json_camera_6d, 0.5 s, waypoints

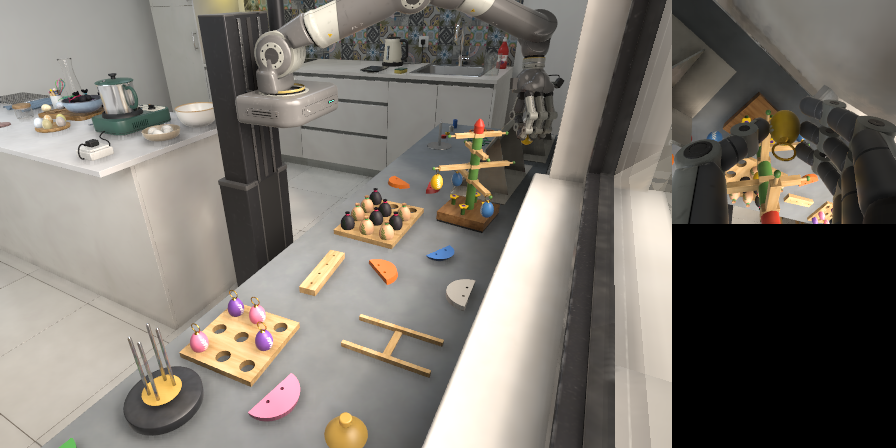R 563 -271 1249, 2 97 26, 18 25 -95, 32, tips 0 -28 175, 30 25 177, 0 28 178, -30 25 177. Base. Camera 1451, -3 -88 -48
{"arm": {"position": [0.563, -0.271, 1.249], "rotation": [0.983, -0.063, 0.173, 0.183, 0.248, -0.951], "gripper": 0.032, "thumb": [0.000, -0.028, 0.175], "index": [0.030, 0.025, 0.177], "middle": [0.000, 0.028, 0.178], "ring": [-0.030, 0.025, 0.177]}, "base": [0.000, 0.000, 0.000]}

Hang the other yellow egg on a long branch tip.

{"arm": {"position": [0.570, -0.187, 1.296], "rotation": [0.980, -0.019, 0.198, 0.195, 0.284, -0.939], "gripper": 0.018, "thumb": [0.000, -0.027, 0.175], "index": [0.030, 0.026, 0.178], "middle": [0.000, 0.024, 0.177], "ring": [-0.030, 0.026, 0.178]}, "base": [0.000, 0.000, 0.000]}
